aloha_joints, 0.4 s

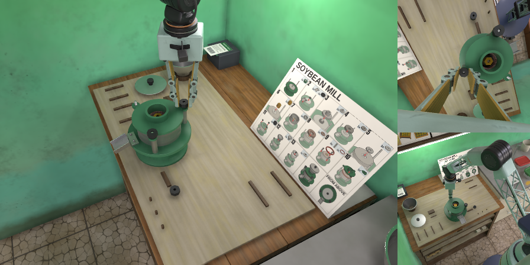R joints -19 39 102 0 39 138, 761 251 195, 0 0 -100, -87 48 0, 29. Torso joints 230. Base. Camera 463 -462 835, 31 62 -72, 90 -44 0
[-0.332, 0.685, 1.784, -0.002, 0.675, 2.410, 0.16, 0.230, 0.000, 0.000, 0.000]

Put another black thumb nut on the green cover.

[-0.333, 0.685, 1.787, -0.008, 0.668, 2.957, 0.23, 0.230, 0.000, 0.000, 0.000]
